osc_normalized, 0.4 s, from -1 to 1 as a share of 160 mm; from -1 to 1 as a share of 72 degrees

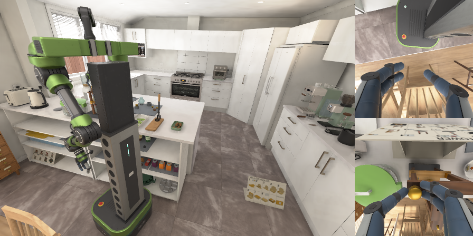R 758 -364 1223, -1 -1 -100, -92 -39 1, 24, tips 0 -20 144, 12 21 146, -12 21 146. L 37 219 840, 0 0 -100, -100 0 0, 40, tips 0 29 145, 12 -28 146, -12 -28 146. Base. Camera -915 584 1675, 44 -78 -44, -86 -51 4

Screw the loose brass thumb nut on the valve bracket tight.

[0.002, -0.003, 0.001, 0.000, -0.004, 0.586, 0.60, 0.000, 0.000, 0.000, 0.000, 0.000, 0.000, 0.000, 0.000, 0.000, 0.001, -0.002, 0.000, 0.000, 0.000, 0.000, 0.37, 0.000, 0.000, 0.000, 0.000, 0.000, 0.000, 0.000, 0.000, 0.000, 0.000, 0.000, 0.000]
